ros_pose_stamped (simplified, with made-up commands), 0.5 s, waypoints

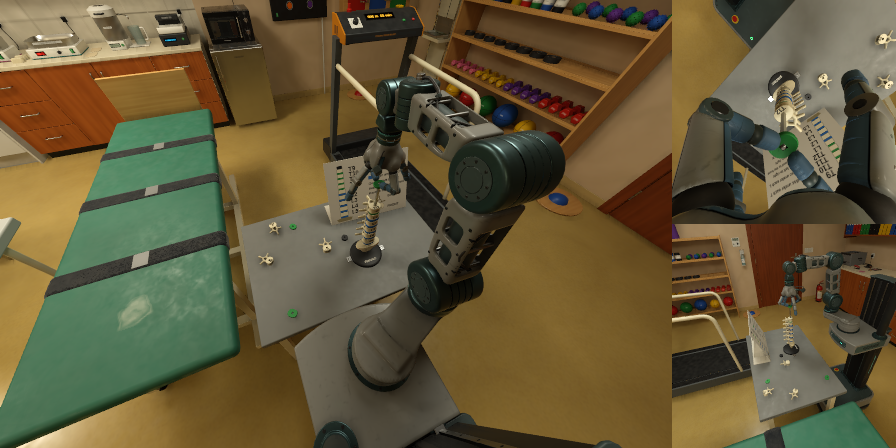R 440 -177 391, 0 0 -100, 100 5 0, 19, tips 0 -19 127, 102 0 153, 0 19 127, -105 0 152. Base. Head -22 52. Camera 10 135 859, 58 -23 -78, -37 -93 0
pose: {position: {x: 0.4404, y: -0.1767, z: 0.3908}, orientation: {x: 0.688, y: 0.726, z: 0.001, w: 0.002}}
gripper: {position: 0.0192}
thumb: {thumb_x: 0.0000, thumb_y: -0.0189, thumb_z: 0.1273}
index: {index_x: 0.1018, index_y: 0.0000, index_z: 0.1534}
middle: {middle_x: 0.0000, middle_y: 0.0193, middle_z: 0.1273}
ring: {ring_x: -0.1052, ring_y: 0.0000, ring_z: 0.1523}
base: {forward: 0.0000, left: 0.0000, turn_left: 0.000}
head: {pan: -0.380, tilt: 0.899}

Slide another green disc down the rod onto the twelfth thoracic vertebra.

pose: {position: {x: 0.4405, y: -0.1774, z: 0.3863}, orientation: {x: 0.688, y: 0.726, z: 0.001, w: 0.002}}
gripper: {position: 0.0043}
thumb: {thumb_x: 0.0000, thumb_y: -0.0174, thumb_z: 0.1257}
middle: {middle_x: 0.0000, middle_y: 0.0156, middle_z: 0.1247}
ring: {ring_x: -0.1050, ring_y: 0.0000, ring_z: 0.1524}
base: {forward: 0.0002, left: 0.0000, turn_left: 0.000}
head: {pan: -0.374, tilt: 0.900}
